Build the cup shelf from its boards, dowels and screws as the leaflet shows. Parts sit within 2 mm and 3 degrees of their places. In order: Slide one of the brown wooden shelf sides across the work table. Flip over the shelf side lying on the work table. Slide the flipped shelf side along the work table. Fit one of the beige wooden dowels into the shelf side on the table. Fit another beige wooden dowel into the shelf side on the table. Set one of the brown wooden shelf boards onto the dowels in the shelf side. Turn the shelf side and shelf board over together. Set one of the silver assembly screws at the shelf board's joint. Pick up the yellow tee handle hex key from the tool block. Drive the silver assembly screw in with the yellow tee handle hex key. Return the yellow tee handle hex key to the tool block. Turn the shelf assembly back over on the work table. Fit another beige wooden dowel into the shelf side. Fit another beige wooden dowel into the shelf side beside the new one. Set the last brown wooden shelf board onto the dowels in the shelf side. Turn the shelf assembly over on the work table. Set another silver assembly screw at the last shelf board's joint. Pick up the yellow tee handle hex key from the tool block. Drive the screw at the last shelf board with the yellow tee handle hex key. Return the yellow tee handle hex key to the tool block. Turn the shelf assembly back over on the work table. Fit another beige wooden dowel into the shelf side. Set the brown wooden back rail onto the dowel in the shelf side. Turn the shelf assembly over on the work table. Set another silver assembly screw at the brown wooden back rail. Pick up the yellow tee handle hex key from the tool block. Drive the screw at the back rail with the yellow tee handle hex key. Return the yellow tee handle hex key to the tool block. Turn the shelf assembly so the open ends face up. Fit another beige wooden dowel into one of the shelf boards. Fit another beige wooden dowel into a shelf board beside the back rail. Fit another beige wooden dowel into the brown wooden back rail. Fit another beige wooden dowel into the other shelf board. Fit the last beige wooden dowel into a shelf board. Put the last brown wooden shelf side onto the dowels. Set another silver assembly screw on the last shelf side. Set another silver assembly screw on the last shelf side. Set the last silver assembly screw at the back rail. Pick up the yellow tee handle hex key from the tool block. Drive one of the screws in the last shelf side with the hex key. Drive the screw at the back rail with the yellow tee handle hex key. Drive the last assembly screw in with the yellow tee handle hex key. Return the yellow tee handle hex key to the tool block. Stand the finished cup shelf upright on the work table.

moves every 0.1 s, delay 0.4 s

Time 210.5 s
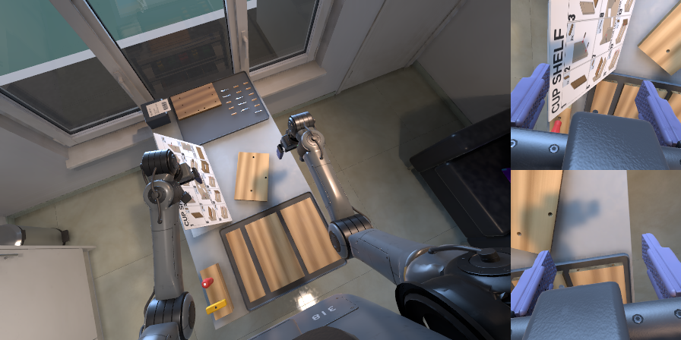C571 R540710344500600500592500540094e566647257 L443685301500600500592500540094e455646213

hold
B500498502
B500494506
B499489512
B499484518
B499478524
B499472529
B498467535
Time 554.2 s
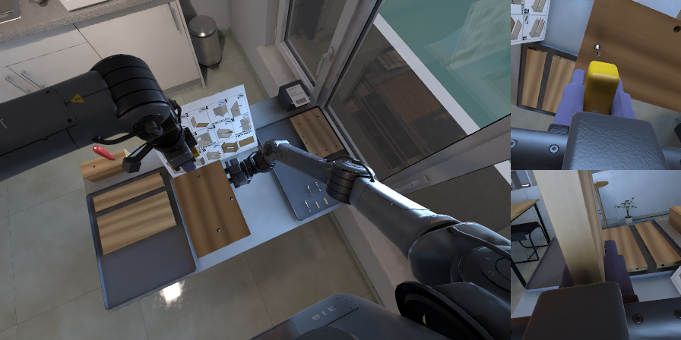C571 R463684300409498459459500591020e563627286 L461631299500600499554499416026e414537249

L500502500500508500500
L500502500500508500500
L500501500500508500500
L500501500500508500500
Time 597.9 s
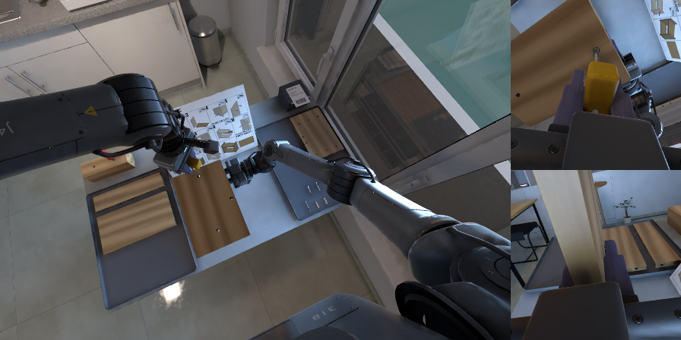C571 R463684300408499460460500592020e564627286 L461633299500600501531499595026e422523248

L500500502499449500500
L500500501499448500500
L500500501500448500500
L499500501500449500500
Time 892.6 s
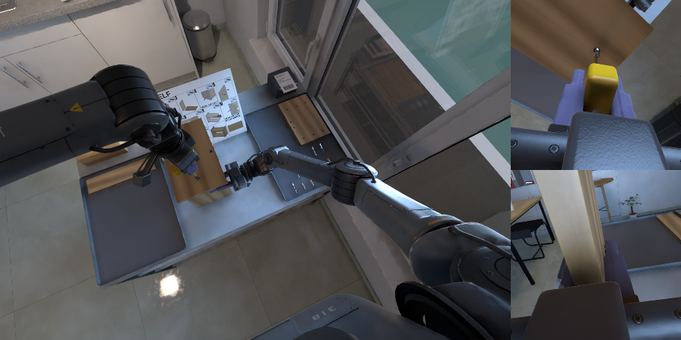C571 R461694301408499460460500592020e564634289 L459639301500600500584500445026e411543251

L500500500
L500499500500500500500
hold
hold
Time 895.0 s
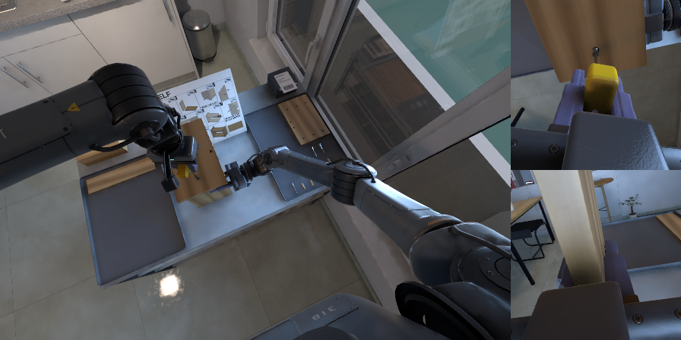C571 R461694301408499460460500592020e564634289 L459639301500600500600500500026e410547251

L500500500500503500500
L500501500e502497500
L500502500
L500503500
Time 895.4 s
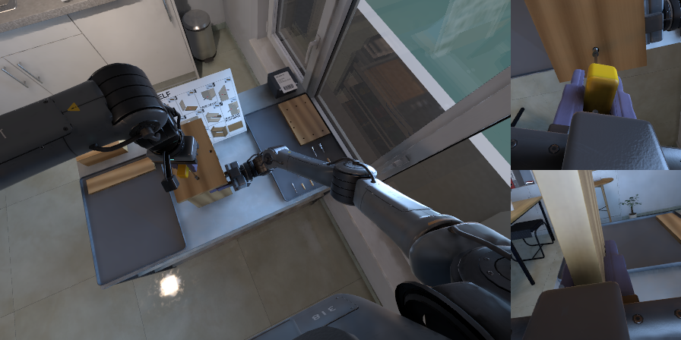C571 R461694301408499460460500592020e564634289 L459639301500600500600500500026e410547251

L499503500
L498503500
L499504500
hold
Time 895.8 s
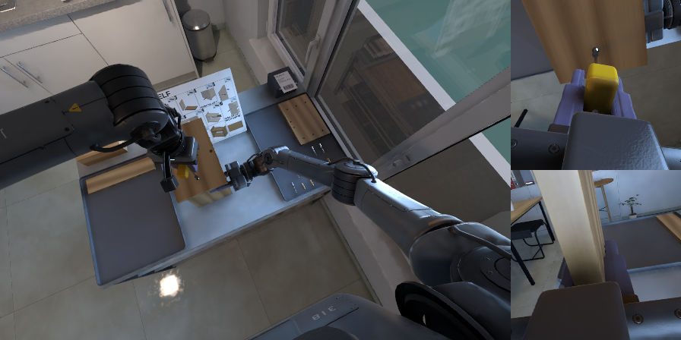C571 R461694301408499460460500592020e564634289 L459639301501600500600500498026e410546251

hold
hold
hold
hold
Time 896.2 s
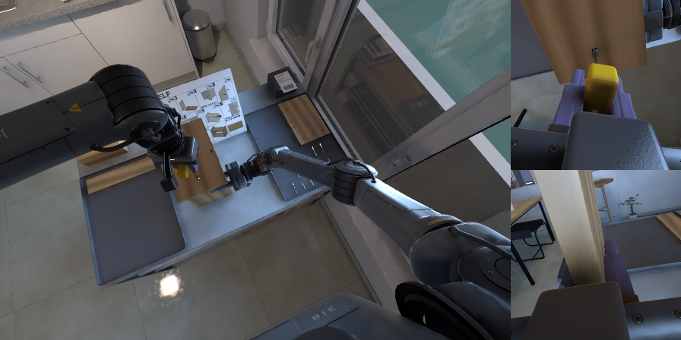C571 R461694301408499460460500592020e564634289 L459640301501600500600499498026e410547251

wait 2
L499502499
L499501499
L498500499
hold
L499501500
L499502500
L499503500
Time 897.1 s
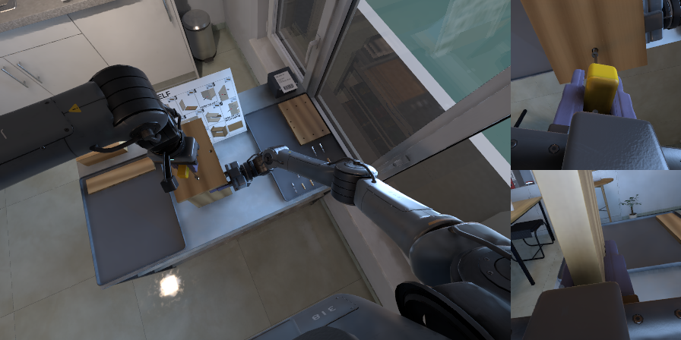C571 R461694301408499460460500592020e565634289 L459639301501600500600499498026e410547251

L499502500
hold
hold
L500504500
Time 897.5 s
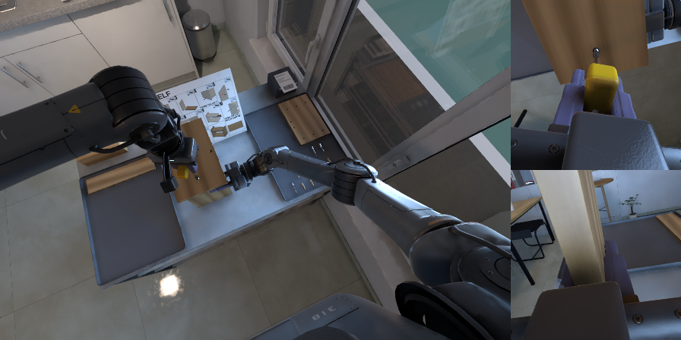C571 R461694301408499460460500592020e565634289 L459640301501600500600499498026e410547251

L500506500500504501500
L500506500500523501500
L500506499500543500500e503493501
L500507499500552500500
L500506499501552500500e505491500
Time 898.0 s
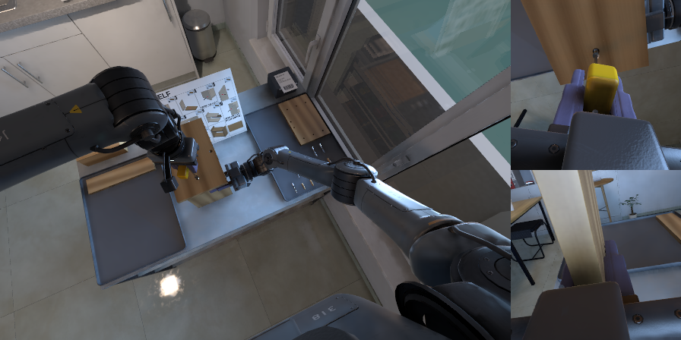C571 R461694301408499460460500592020e565634289 L459640301501600500600499497026e410547251

L500506499501541500500
L500506500500528500500
L500506500500521501500
L500507499501520501500
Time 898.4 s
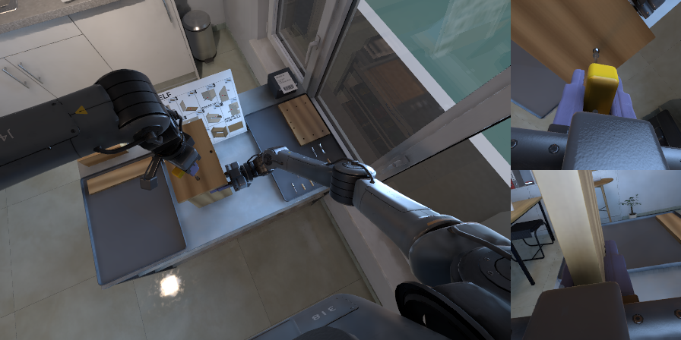C571 R459690300408499460460500592020e561629287 L457637300501600500580499440026e409540251

L500507499501520500500
L500507500500520500500e503497501
L500507500500520500500
L500507499501520500500
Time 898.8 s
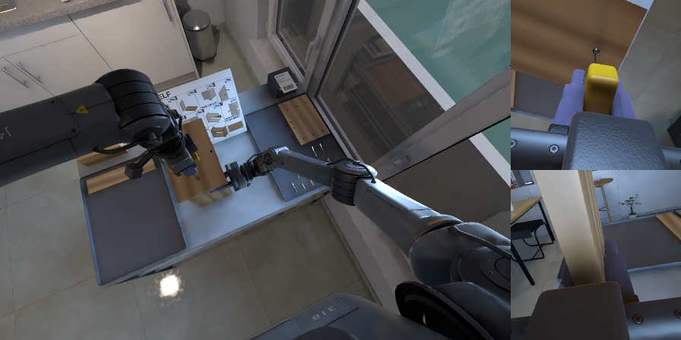C571 R461694301408499460460500592020e564634289 L459641301500600499551499414026e413541252

L500507499501520500500
L500507500501520500500
L500507500501520500500
L500507500501523500500e505496501
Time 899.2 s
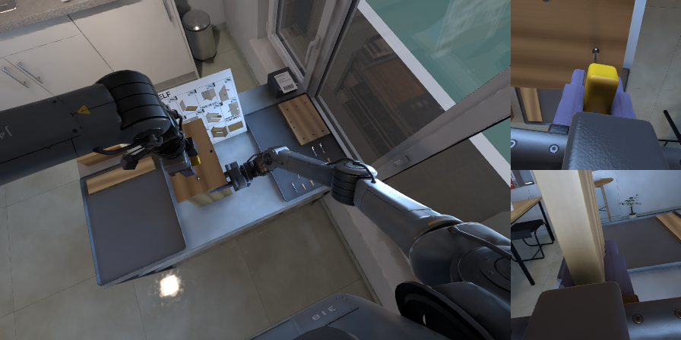C571 R461694301408499460460500592020e564634289 L459641301501600499526499404026e414539251

L500507500501535500500
L500507500501548500500
L501507499501555500500e510489501
L501507499501556500500
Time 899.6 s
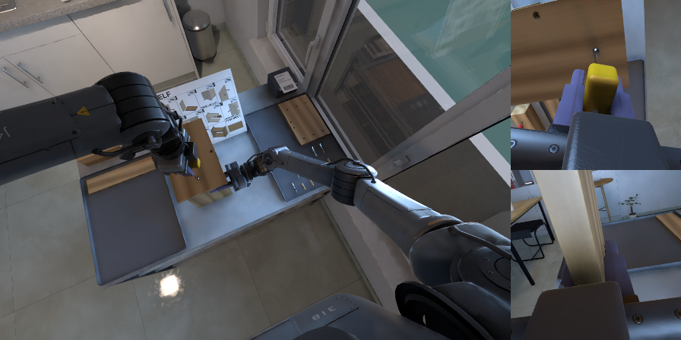C571 R461694301408499460460500592020e564634289 L459641301501600499499499400026e414538251

L501507499501556500500
L500507499501556500500e503499501
L500507499501556500500e498505502
L500507499501556500500e498504502
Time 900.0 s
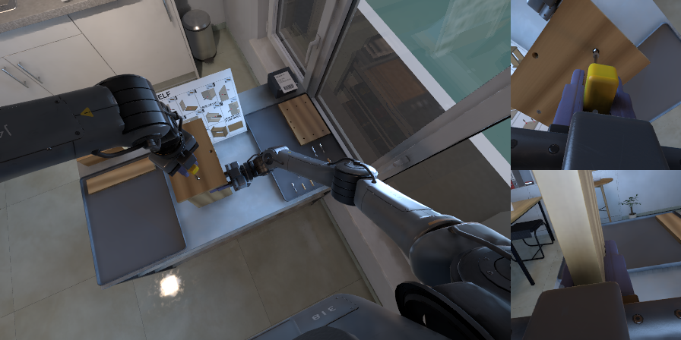C571 R461694301408499460460500592020e565634289 L459641301500600499435499424026e418533251

L500507499500555500500e499503502
L500507499500555500500
L500507499500556500500e500503501
L500507499500556500500e498505501
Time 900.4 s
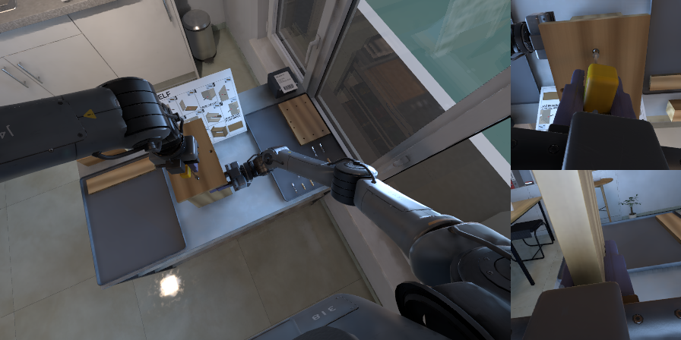C571 R461694301408499460460500592020e565634289 L459641301500600499400500496026e420531251

L500507499500556500500e498506502
L500507499500556500500
L500507499500556500500e499503502
L500507499500556500500
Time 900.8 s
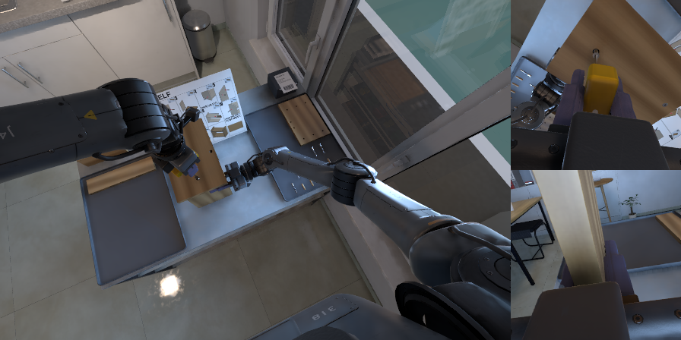C571 R461694301408499460460500592020e564634289 L459641301499600500428500569026e420530251

L500507499500556500500e500504502
L500507499500552500500
L500507499500533500500
hold
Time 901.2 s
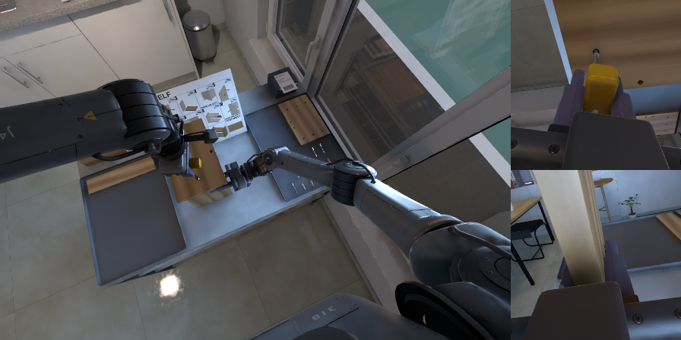C571 R459690300408499461461500592020e562629287 L457637299500600501502499600026e417526250

hold
L500506499500503500500
hold
hold
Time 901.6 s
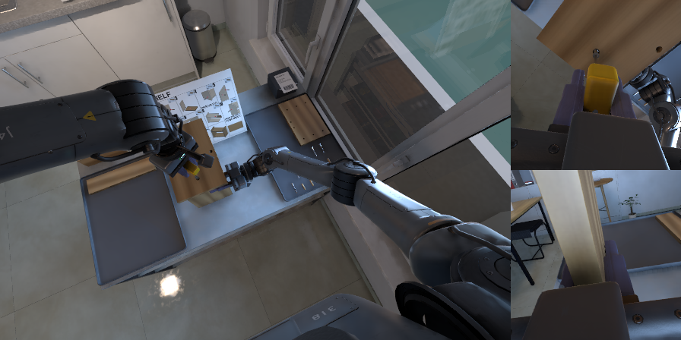C571 R461694301408499460460500592020e564634289 L459641301500600501555499583026e420530251

L500503499500501500500
L500500500500499500500
L500497500
L500494500499496500500
L500494500499478500500
L501498500500458500500
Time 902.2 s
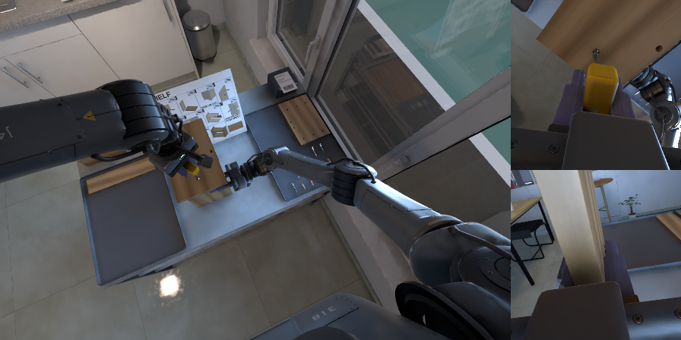C571 R461694301408499460460500592020e564634289 L459641301500600501556499583026e420529250

L501500501500449501500
L500500501500447500500
L500500500501447500500
L500500499500447500500
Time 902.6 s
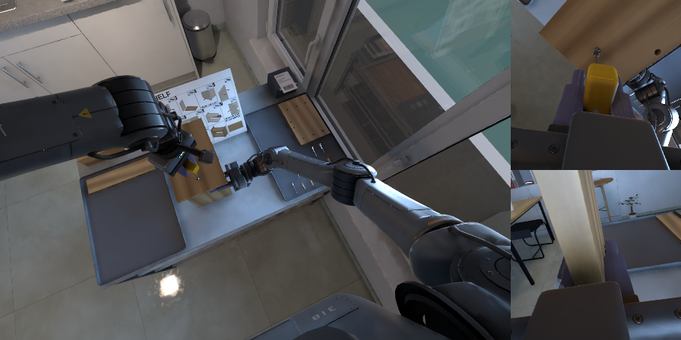C571 R461694301408499460460500592020e564634289 L459639300500600500542500591026e419530250

L500500500500448500500
L499500501500448500500
L499500500500447500500e496510501
L500500500500447500500
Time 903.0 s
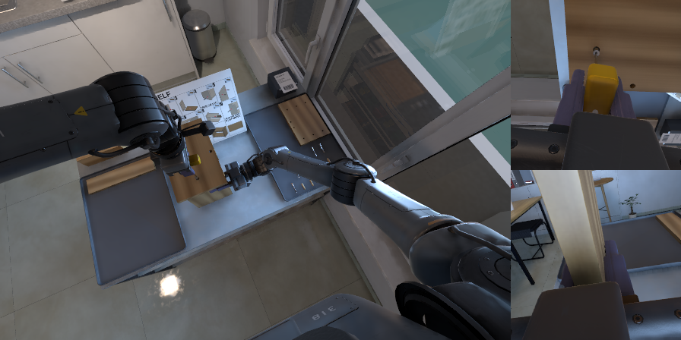C571 R461694301408499460460500592020e564634289 L459640300500600500464500593026e415536250

L500500500500448500500
L500501500500447500500e498508501
L500500501500447500500e502499501
L501500501500447500500
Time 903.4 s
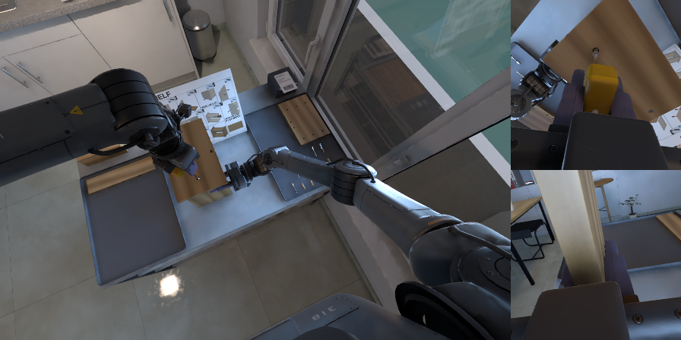C571 R461694301408499460460500592020e564634289 L459640300500600500407500537026e412541251

L500500500500447500500e500501501
L499501500499447500500e501498500
L499500501500447500500e500500500
L500500500500448500500e501499500
